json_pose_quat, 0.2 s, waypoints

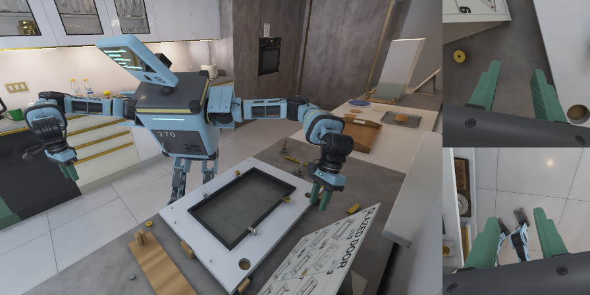R 473 -301 163, 0 0 -100, -26 -97 0, 40. L 423 639 110, 28 -15 -95, -89 -42 -19, 36. Base. Camera 978 446 610, -86 -21 -47, -21 98 -5
{"right": {"position": [0.473, -0.301, 0.163], "rotation": [0.000, -0.992, 0.130, -0.001], "gripper": 0.040}, "left": {"position": [0.423, 0.639, 0.110], "rotation": [0.011, -0.827, 0.539, -0.159], "gripper": 0.036}, "base": [0.000, 0.000, 0.000]}

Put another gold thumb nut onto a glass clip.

{"left": {"position": [0.435, 0.652, 0.108], "rotation": [0.007, -0.862, 0.474, -0.178]}}
